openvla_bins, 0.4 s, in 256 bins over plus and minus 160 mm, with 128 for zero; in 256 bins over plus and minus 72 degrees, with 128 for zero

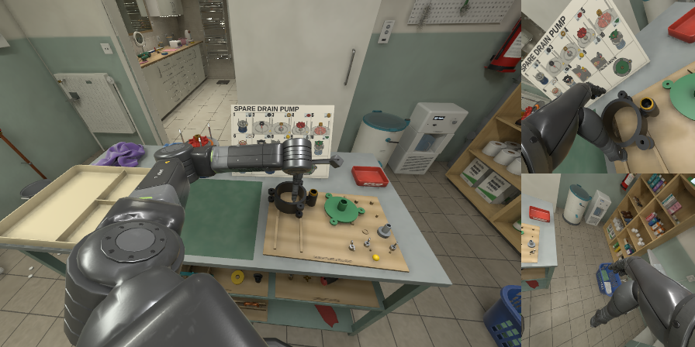R 502 120 29, 2 75 66, 71 -47 52, 96, tips 15 -12 123, 21 106 124, 4 106 125, -13 107 122, -28 104 102. L 109 34 651, 2 74 68, -7 68 -73, 96, tips 15 21 118, 21 -114 121, 4 -116 120, -13 -116 116, -28 -113 96. Base. Head 45 40. Camera 566, -2 -75 -66

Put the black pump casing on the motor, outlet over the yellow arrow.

128 128 128 128 128 128 255 128 128 128 128 128 128 128 128 128 128 128 128 128 128 128 128 143 144 128 127 127 255 128 131 126 128 128 127 128 125 125 128 123 125 128 125 125 128 128 128 128 128
